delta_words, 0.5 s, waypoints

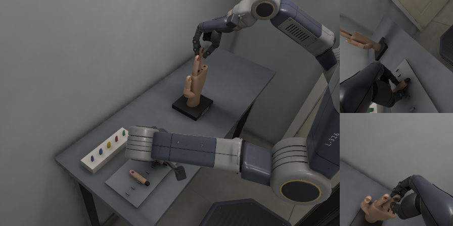R 139 411 708, -11 99 3, -78 -10 62, 7, tips 15 37 123, 24 59 125, 5 57 124, -10 41 58, -20 38 54. L 13 626 454, -21 97 16, -59 1 -81, 3, tips 15 -33 124, 15 -60 126, 7 -43 69, -10 -40 61, -21 -39 55. Base. Camera 650, 6 69 72, 100 -9 0

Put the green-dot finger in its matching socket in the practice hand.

R right 1 down 6 near 1 tipaway 0 close 7t503519493i497488496m500493497r500500499l501500500 L left 1 up 22 near 1 tipaway 0 close 3t500499500i501506498m500499500r500499500l500499500 B500500500
